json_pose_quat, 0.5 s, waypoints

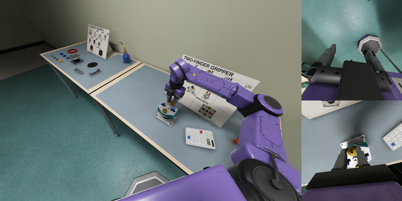R 471 -242 915, 0 0 -100, -90 -44 0, 31. L 398 480 1074, 0 0 -100, 0 -100 0, 94. Base. Head -15 48. Camera 126 -21 1359, 65 -17 -74, -26 -97 0
{"right": {"position": [0.471, -0.242, 0.915], "rotation": [0.002, -0.850, 0.527, -0.001], "gripper": 0.031}, "left": {"position": [0.398, 0.480, 1.074], "rotation": [0.002, 1.000, -0.001, 0.000], "gripper": 0.094}, "base": [0.000, 0.000, 0.000], "head": [-0.262, 0.838]}

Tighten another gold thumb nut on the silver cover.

{"right": {"position": [0.472, -0.241, 0.916], "rotation": [0.001, -0.999, -0.052, 0.001]}, "left": {"position": [0.398, 0.481, 1.074], "rotation": [0.002, 1.000, 0.004, 0.000]}}
